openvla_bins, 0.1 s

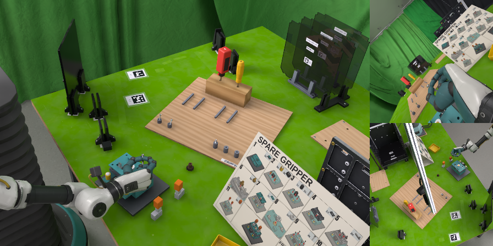R -126 106 1247, 14 -58 80, 99 4 -14, 0, tips 18 38 106, 19 51 107, 7 45 62, -10 43 56, -22 41 51. Base. Camera 1088, 3 -75 -66

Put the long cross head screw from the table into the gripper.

123 129 124 136 124 129 1 128 128 128 128 128 128 128 128 128 128 128 128 128 128 128 128 128 128
